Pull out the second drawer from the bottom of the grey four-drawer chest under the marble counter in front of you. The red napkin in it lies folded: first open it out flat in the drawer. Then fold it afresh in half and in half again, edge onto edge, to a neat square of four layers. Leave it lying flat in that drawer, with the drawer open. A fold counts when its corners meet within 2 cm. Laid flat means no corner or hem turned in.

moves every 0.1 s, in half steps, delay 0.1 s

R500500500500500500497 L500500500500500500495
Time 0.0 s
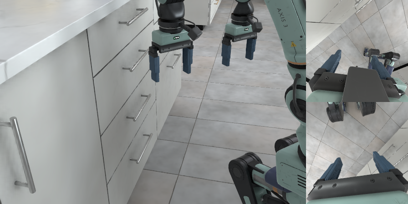C528 R571603517500600500412500452094e633514487 L511592466500600500588500548094e548504408

R498500504500506500500 L498508508500504504500
R498500510499514502494 L498520523502510510491
R493502519498526504500 L495536544503518517500
R491502529498536504494 L492550560502524523490
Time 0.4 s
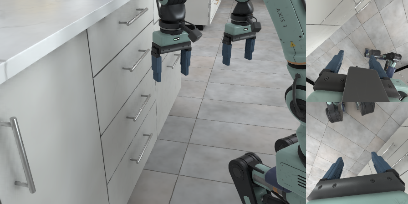C528 R570603518499600500409499458085e632515488 L511595469496600501590504544080e547505410

R489502534497544505500 L491560573502528529500
R488502536497548505494 L491566577503532532491
R489502537497548505500 L491566582505532533500
R490502535496548505494 L491566582505532533491
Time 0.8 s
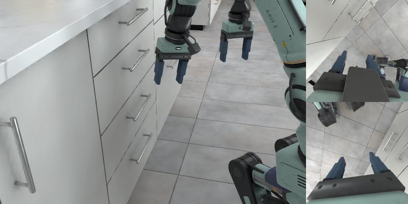C528 R568604524496600499401496484073e630517489 L509605482479598504594520528061e544508420

R489502537496548505500 L491564582505532533500
R489502537497548505494 L492564580505532533491
R489502537497548505500 L492564580505534531500
R489502534497548505494 L492564580505532531490
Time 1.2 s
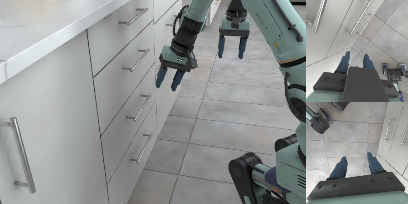C528 R566604530493600498401493512061e628519491 L507616496462592511592537511043e542514433

R488500536497548505500 L487564580505532533500
R489502537498548504494 L484564578505532533500
R489502537498548504500 L475566574505532533500
R489502537497548505493 L466568568505532533500
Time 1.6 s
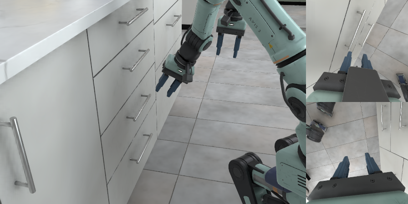C528 R565604535490600499407491536049e626521492 L505626507450584520586551497033e542520443

R489502537497548505500 L457568564505532533500
R489502537497548505494 L447566557505532533500
R489502537497548505500 L438566548505526527500
R488502536497548505494 L434568542503516517500
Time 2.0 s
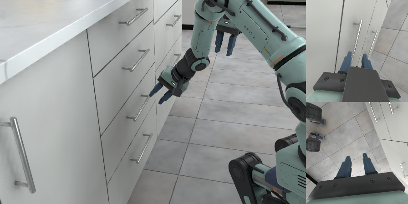C528 R562605542487599501424489564036e623524493 L497639519440572534571568481033e541535457

R489502537497548505500 L438564535
R489502537497548505496 L445558529
R490502535497546505500 L454546523501500503500
R492500532498540504500 L464534516501500503467
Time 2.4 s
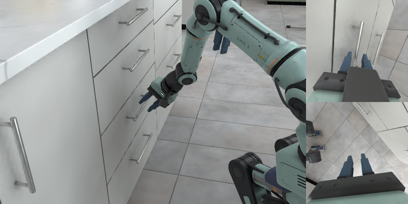C528 R561605549484599503445489583026e620528495 L487649524438570536568570480033e538547462

R493502525498532504500 L477522511
R493500519499526502500 L487510505
R496502514499516502500 L492512503
R496502509500508500497
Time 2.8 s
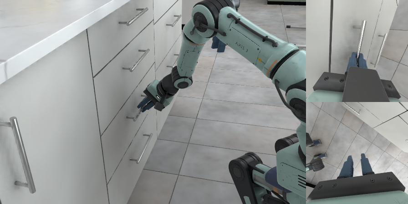C528 R560605552484599505460489591026e618530496 L485650526438569536567571480010e538549463

R498500504500502500497
hold
hold
R497502501
hold
R497502501
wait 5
R497502503
hold
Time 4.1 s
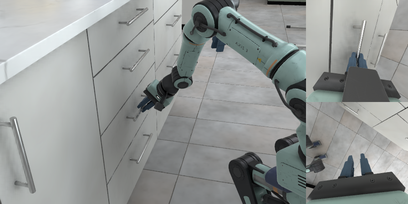C528 R560605553483598505460488591023e618531496 L485650526438569536567571480010e538550463

hold
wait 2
L505512498
L528510491498502495500
L565508479497504492500
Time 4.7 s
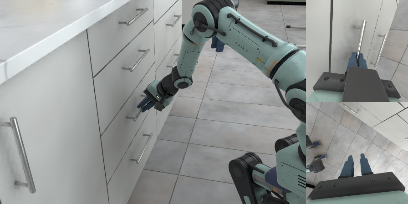C528 R559605553484598505460489591023e618531496 L485650526437569536567571480010e538549463

L605506465496504489500
L633504456496504489500
L638502454
L631500455
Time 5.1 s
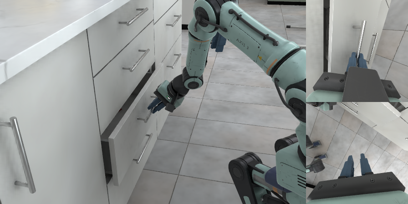C528 R559605553484599505460489591023e618531496 L501650521441571537570569479010e540543462

L629496454
L630494452
L629492454
L625490454
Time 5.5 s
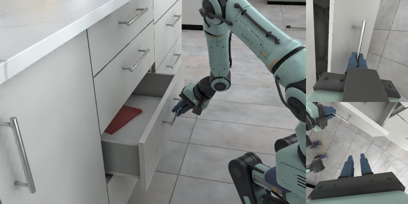C528 R559605553484599505460489591023e618531496 L523650514442572537571568479010e546540464

L626488452497500501500
L628486451
L628486451500498504500
L626486452502494510500
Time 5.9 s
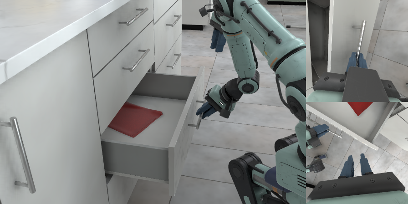C528 R559605553484599505460489591023e618531496 L544650508442573537571567479010e555540468

L624490456503490517500
L617496462505486522500
L605500467507484523500
L589504475
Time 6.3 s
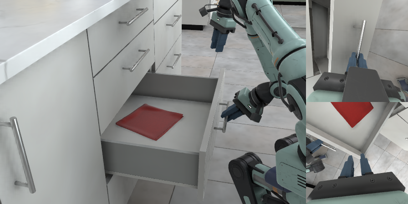C528 R559605553484599505460489591023e618531496 L564650502434566536565574482011e571546476

L570506482
L548506491
L526508497
hold
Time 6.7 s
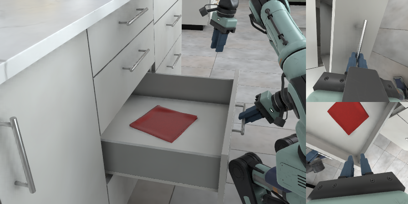C528 R559605553484599505460489591023e618531496 L575650499429562535561578485011e579549478

hold
L500500500500500500500
hold
hold
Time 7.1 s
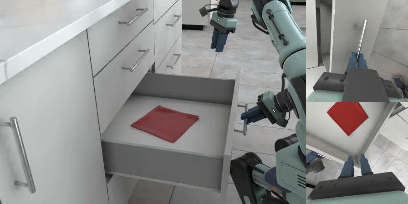C528 R559605553484599505460489591023e618531496 L576650499429562535560578484011e579549478

hold
hold
L500500500500500500500
hold
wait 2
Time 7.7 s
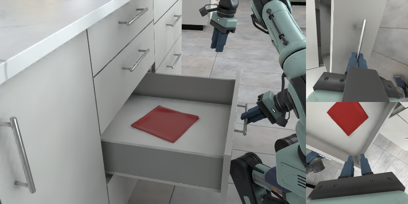C528 R559605553484599505460489591023e618531496 L576650499429562535560578483010e579549478

L500500500503498499519
hold
hold
hold
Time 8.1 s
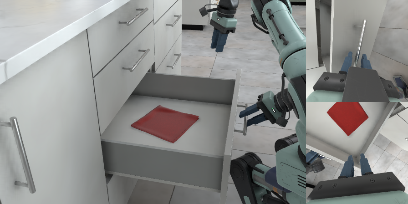C528 R559605553484599505460489591023e618531496 L576650499429562535560578484029e579549478

L503498499
L512496497501498498500
L522484495503496495500
L531458490497498488500
L532432488490502480500
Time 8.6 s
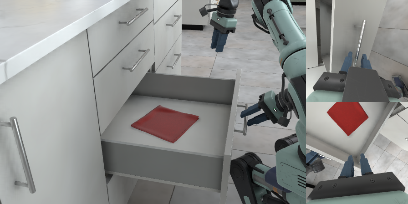C528 R559605553484599505460489591023e618531496 L578649498430563534562577485029e580547478

L526412488480506471500
L516404490475508464500
L508402493470508460500
R495504502499504502500 L494410493467512461500
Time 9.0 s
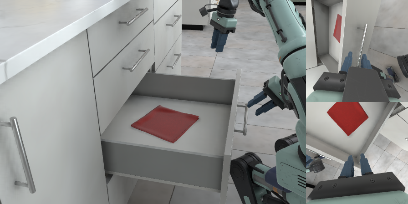C528 R559605553484599505460489591023e618531496 L582634496443577529573563476029e568529465

R475516506497516501500 L458440491465522466500
R454530509495526502500 L418472486463534470497
R439544507495534502500 L386496480463544474497
R438550506494536504500 L378504474465550475500
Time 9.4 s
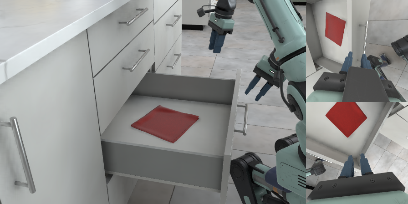C528 R554608554483598505469490595023e613538497 L574625494464592517580540455026e552518448

R438554500495538506500 L378506468466556478500
R438558496495538506500 L382508461470560479500
R439562489495540506500 L384508455473566481500
R442566478494538508500 L388510446480570482500
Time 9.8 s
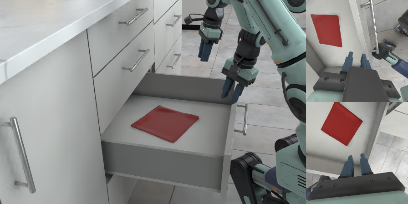C528 R544617554482598505491493599023e606549497 L554626488481598508565519426026e542515434

R442568458497538512500 L392516439483574485500
R442568436498534514500 L399520433488574488497
R442566416500532515500 L408524431491574491500
R444562406501530516500 L417526431493570492500
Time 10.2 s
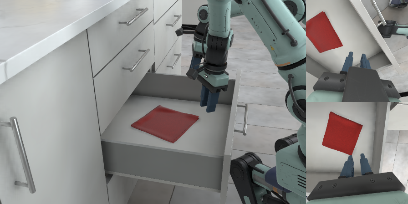C528 R534629546477597507513496599023e601550492 L536629478493600504530506405023e537514425

R447560400501528516500 L425528432494568495500
R448558399501524516500 L431528435494564495500
R449560397501522516500 L436528438496560494500
R449560395501520516500 L443526443496556494500
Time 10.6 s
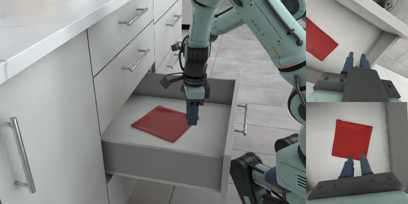C528 R525639529469594512529497596023e595547482 L524633466498600502492502400023e534515420

R450564398500518515500e452518423 L448524450498548495500
R451566407499514511500e451534420 L459518459499540497500
R456570424501508507500e452550427 L474510475
R462566443 L490504489500512500500
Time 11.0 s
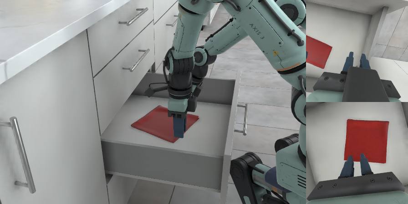C528 R517650512463592515539500592023e587551469 L515637458501600501466501406023e531517417

R474558461
R481544474
R489526486
L500500500
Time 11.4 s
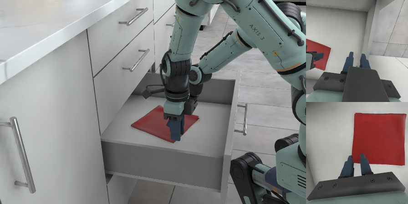C528 R513659505463591516539500592023e584559465 L515637457501600501463501407023e531517417

hold
hold
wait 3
R501498498
hold
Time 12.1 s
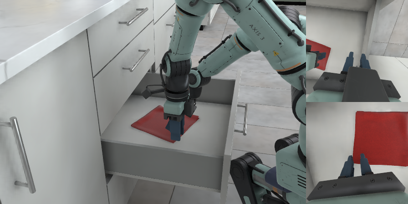C528 R512660505463591516539500592023e584559465 L515637457501600501463501407023e531517417

R501498498
hold
hold
R497534501500500500497
R497564501e488556501
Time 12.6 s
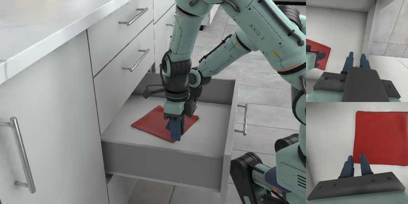C528 R512660505463591516539500592023e584559465 L515637457501600501463501407023e531517417

R497572501
R497546501
R499518502
R500506500
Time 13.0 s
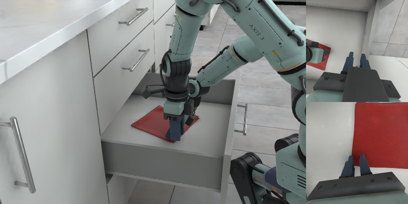C528 R512670505463591516539500592020e583568465 L515637457501600501463501407023e531517417

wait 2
R500500500
hold
R500502500
hold
R497502501
R497502501
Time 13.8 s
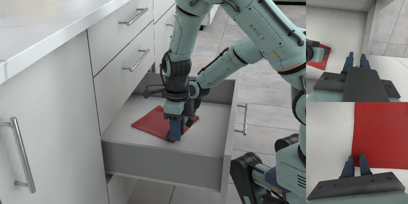C528 R512670505463591516539500592020e582568466 L515637457501600501463501407023e531517417

hold
hold
hold
hold
R500502500
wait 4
R500502500500500500493
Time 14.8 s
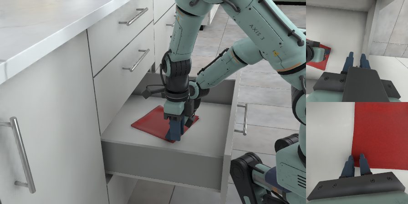C528 R512671505463591516539500592020e582569466 L515637457501600501463501407023e531517417

R500502500498500499500
R500502500498500499495
hold
R502502501500500500497
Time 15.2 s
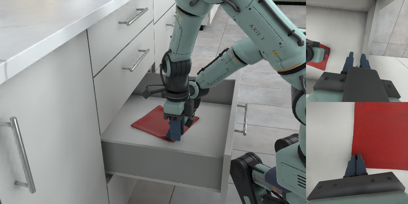C528 R511671505463591516539500592006e582569466 L515637457501600501463501407023e531517417

hold
hold
R500502500
R500502500500502500497
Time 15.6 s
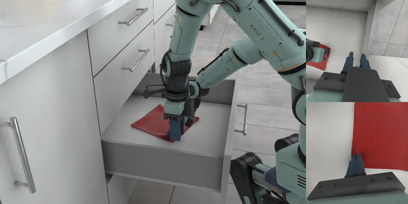C528 R512671505463591516539500592002e583569466 L515637457501600501463501407023e531517417

hold
hold
hold
hold
R502480505 L500498500
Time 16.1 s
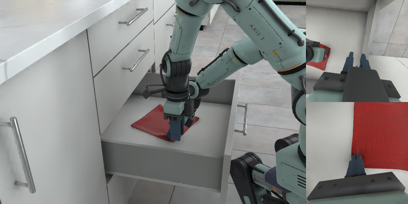C528 R512671505463591516540500592002e582569466 L515637457501600501463501407023e531517417

R505458513 L500496500501500503500
R511436525499498502500 L498496504506504511500
R516432532 L498496508511508523500
R522442532500500504500 L500500513515512529500
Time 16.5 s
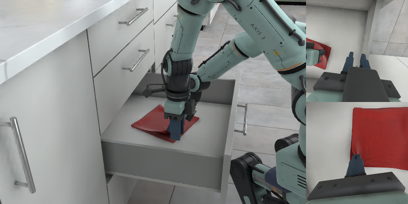C528 R513662508462591516539501592002e584561468 L514637457496600503461501408023e533516417

R521454530500500504500 L502500514515512529500
R521462527500500504500 L502502514514512526500
R521464530 L501502516513510528500
R522464532498500504500 L501502518513510528500
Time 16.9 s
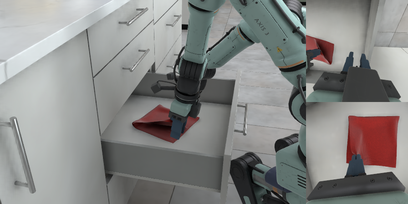C528 R517655513460590516539502592002e588554472 L514637460480597512455502411023e536514419

R529464538498498504500 L503504528512510527500
R537458553 L501508549511508523500
R547454566498494499500 L501518573509506518500
R551458572498492495500 L501530598e462556558
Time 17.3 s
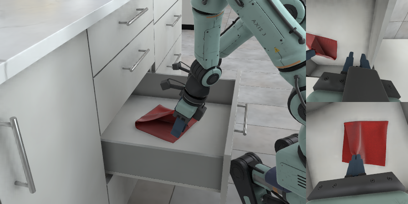C528 R522648521458590515538503592002e593547478 L515638467467592519450500413023e533517423

R546466568498488490500 L503542607e462568568
R540474561500486487500 L503550612
R537480554500486487500 L503556612
R530486549501488489500 L498560609
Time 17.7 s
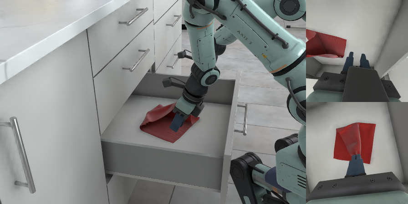C528 R529643532463592511531501595002e597546484 L515646485465592520450500414023e527529435

R524492544501492494500 L496564604
R515496534 L492562589
R510498527 L491556573
R506500516 L487546551
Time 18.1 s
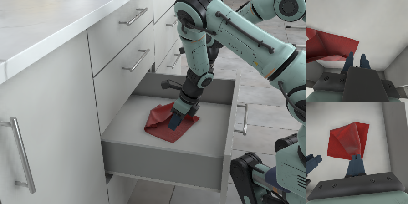C528 R533642539465593510528500596002e599548488 L514657501465592520450500414023e525542446

R502500510501500503500 L487536534
L490522517
hold
R500500500
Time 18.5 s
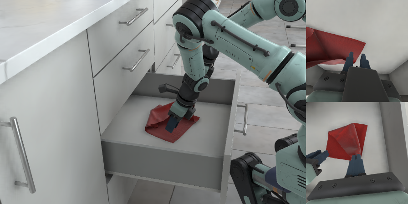C528 R533642540464593510528500596002e599548489 L512662505465592520450500414023e525547450

hold
hold
L499528497
L497554497
L497562497
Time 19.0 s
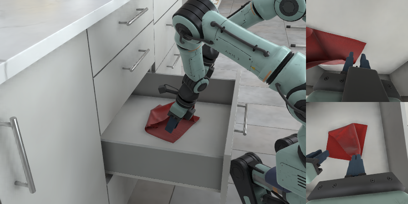C528 R533642540464593510528500596002e599548489 L512665505465591521450500414023e524550450

L498544499
L498520499
hold
hold
